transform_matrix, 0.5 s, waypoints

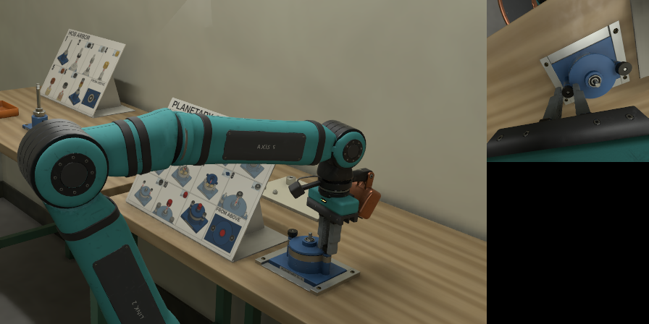R 159 -294 78, 0 1 -100, 94 34 0, 21. Base. Camera -1027 165 696, 92 -21 -33, -20 -98 5
matrix: -0.337 0.941 0.001 0.159 0.941 0.337 0.008 -0.294 0.008 0.003 -1.000 0.078; gripper: 0.021
base: 0.000 0.000 0.000

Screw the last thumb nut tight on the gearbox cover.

matrix: 0.808 0.589 0.005 0.158 0.589 -0.808 0.000 -0.295 0.004 0.003 -1.000 0.077; gripper: 0.014
